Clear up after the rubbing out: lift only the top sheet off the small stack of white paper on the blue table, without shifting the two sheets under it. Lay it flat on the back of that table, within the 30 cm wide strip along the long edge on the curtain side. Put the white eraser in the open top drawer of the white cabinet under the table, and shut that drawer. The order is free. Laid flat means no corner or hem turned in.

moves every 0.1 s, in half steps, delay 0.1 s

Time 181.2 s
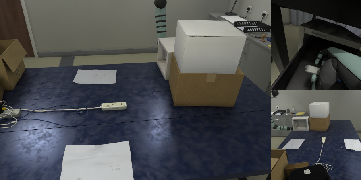C533 R621753657534594503501503400018t516523608i523569609m505543574r489540566l473538560e573692759

R497460508
R492456519
R486450532
R477440549
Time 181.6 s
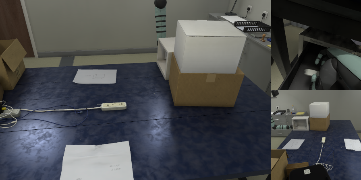C533 R620744659534594503501503400018t516523608i523569609m505543574r489540566l473538560e572693763

R473434562t500501500i500499500
R467442566494498503500t500502499i500498499r500500499l500500499
R463458565486498504500t500501500i500499500r500499500l500499500
R463476561479500506500t500501500i500499500
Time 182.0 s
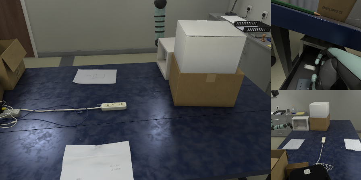C533 R614731671533594501501501400017t516524608i523569609m505543574r489540566l473538559e567696775

R462488557471500511500t501506499i500495499m500500498r500500499l500500499
R460498553465500514500t500502500i500498500m500500501r500501500l500501500
R456502551465500514500t500503500i500496500m500500501
R454504554465500512500t500502501i500498501r500500501l500500501
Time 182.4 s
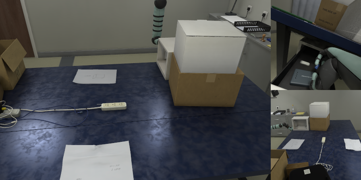C533 R605727683526595481502480402011t516528608i523565608m505543573r489540565l473538559e560696796

R456504553465502512500i500496501
R456504551465502512500t500503500
R455504549463500514500t500501499i500498499
R457508549465500514500t500509496i499491495m500500497r500500498l500500498
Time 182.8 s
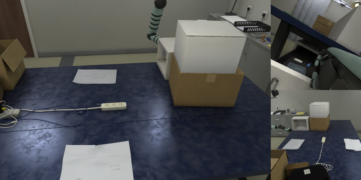C533 R595727694517589457504456410008t516530609i522562610m505543574r489540566l473538560e549691816

R461514547467500512500t500501500i500497500m500501500r500499500l500500499
R466526536473500509500t500502501m500500501r500500501l500500501
R471540526481500506500t500501502i500500503r500500501l500500501
R478554515490500503500
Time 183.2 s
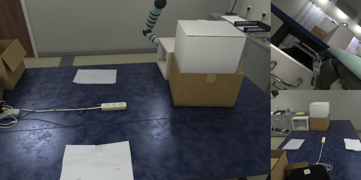C533 R586729703510577437509436423002t516533607i522557609m505544574r489540566l473538559e538685825

R485564508t500504500i500497500
R488568503t499505500i499495500
R490566497i499495500
R493552489t500504500i500495500
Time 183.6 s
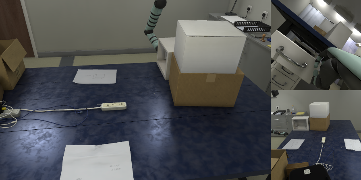C533 R581743705509574434510433426000t516537608i522555610m505543575r489540566l473538560e545686827

R497534478t500504500
R501518472t500502500i500499499
R502506468500500500500t501506496i499492495m500500498r500500498l500500499
R504502465t503514491i499485489m500500497r500500497l500500497
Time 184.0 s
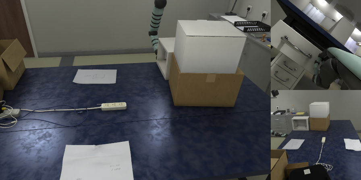C533 R580751701509574434510433426000t515541609i521551610m505543575r489540566l473538560e555689824

R506500461t504521485i498479483m500500497r500500497
R508500447498500500500t505522485i498480483m500500497r500500497
R509500437496500498500t506518489i499484487m500500497r500500497l500500498
R510500430496500498500t504499503i500503502m500500497r500500497l500500498
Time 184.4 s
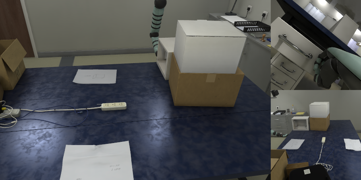C533 R582751691509573432510432428000t512550602i520540603m505543570r489540562l473538557e559693814

R510500430494500501500t503492506i501510507m500501500r500501500l500501499
R508500431494500501500m500501503r500500502l500500502
R508498431496500498500t504495503m500501504r500500504l500500503
R510498428496500498500m500500504
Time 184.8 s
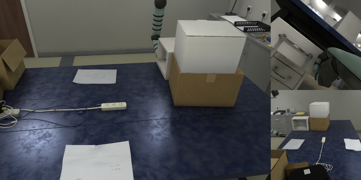C533 R584751676509570429509428431000t512548605i521545607m505543570r489540562l473538556e562696800

R510498428494500499500m500501504r500500503l500500502
R510498430494500499500m500501503
R508498431494500501500
R508498431494500501500l500500501
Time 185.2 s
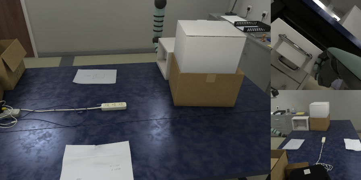C533 R586751663510566426509425434000t512548605i521545607m505543572r489540565l473538559e564697789

R508498431496500498500
R508498431496500498500
R509498435496500500500
R506498447496500500500
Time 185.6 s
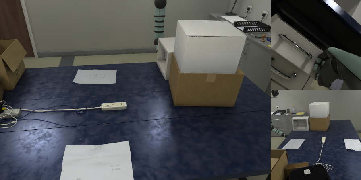C533 R587751649510563423508422438000t512548605i521545607m505543573r489540566l473538560e566696773

R506498461
R505500471
R503500475
R503500475
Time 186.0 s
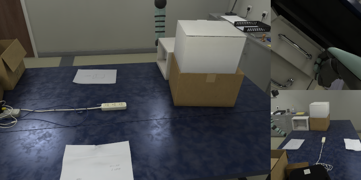C533 R589751640510561422508421439000t512548605i521545607m505543573r489540566l473538560e568693762

R503500477
R503500488m500500501
R500502498
hold
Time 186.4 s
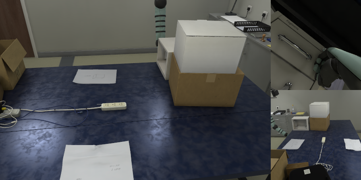C533 R589751636510561422508421439000t512548605i521545607m505543574r489540566l473538560e569692757

hold
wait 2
R498500520
R495500543
R491500561
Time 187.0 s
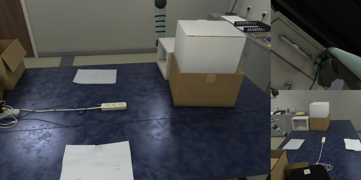C533 R589750637510561422508421439000t512548605i521545607m505543574r489540566l473538560e568693759

R491494559t503496503
R495490541502500500500t503494503i501506502
R499490524504500500500t503496503i500504502
R498490518506500501500t503493503i501507502
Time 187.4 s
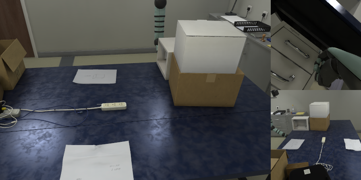C533 R587750649510562423508422438000t512548606i521546607m505543574r489540566l473538560e566696774

R496490521506500501500t503496503i500504502
R497488523506500501500t503492503i501507502
R499486522508500501500t503495503i500504502
R499484522508500501500t503492503i501507503
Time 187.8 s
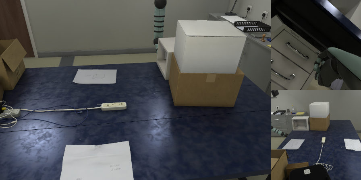C533 R587747654510566426509425434000t512548605i521546607m505543574r489540566l473538560e565697782

R497484523506500501500t503495503i500504503
R496484521506500501500t502491503i500507503
R496486521506500499500t503495503i500504502
R498484520506500499500t502491503i500507502
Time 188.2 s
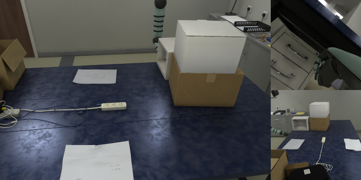C533 R586744659509571430510429430000t512548605i521546607m505543574r489540566l473538560e564697789

R497484523506500501500t503495504i500504503
R497484523506500501500t502491504i500508503
R499486522508500501500t503495504i500505503
R498486520508500501500t503491503i501508502
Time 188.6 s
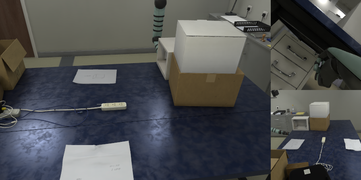C533 R585740664509574434510433426000t512548605i521547607m505543574r489540566l473538560e562696797

R496484521506500501500t503495503i500504502
R497484523506500501500t502491503i500507503
R499486522508500501500t503493504i501505503
R498486520508500501500t502490504i501509503
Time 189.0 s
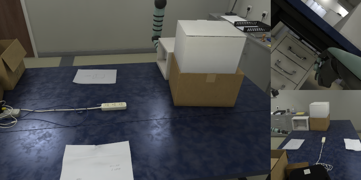C533 R585737669508578437510437423000t512548605i521547607m505543574r489540566l473538560e562696801

R498486520506500499500t503495504i500505503
R498488518504500500500t502491504i500508503
R498490514504500502500t503494504i501505503
R499492508504500502500t502490503i501509502
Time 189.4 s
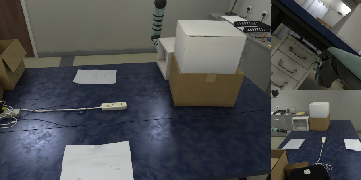C533 R584735674508581441510441420000t512548605i521547607m505543574r489540566l473538560e561695805

R499496506t504486504i501512503
Rt502483505i501516503
Rt502484503i501513501
Rt501487501i501511500
